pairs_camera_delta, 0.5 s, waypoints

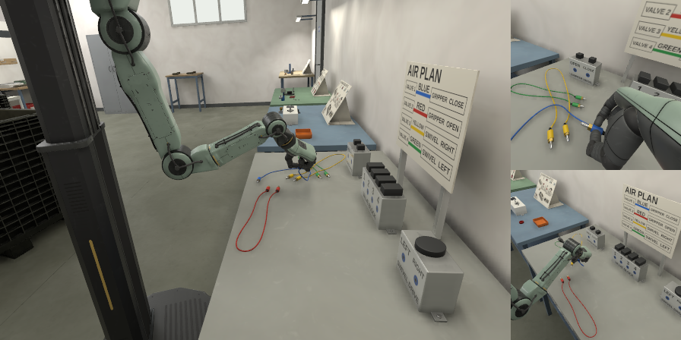R 175 -6 1181, -4 69 72, 100 0 6, 0, tips 23 42 129, 25 68 131, 8 54 75, -13 52 67. Base. Camera 1343, -5 -92 -38

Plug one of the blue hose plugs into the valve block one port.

position x=+48 y=+15 z=-33 rotation rx=+2.0 ry=+36.5 rz=+16.4 thumb thumb_x=+5 thumb_y=+27 thumb_z=-17 index index_x=+6 index_y=-24 index_z=-18 middle middle_x=+0 middle_y=+0 middle_z=+0 ring ring_x=+0 ring_y=+0 ring_z=+0 | base forward=+0 left=+0 turn_left=+0.0
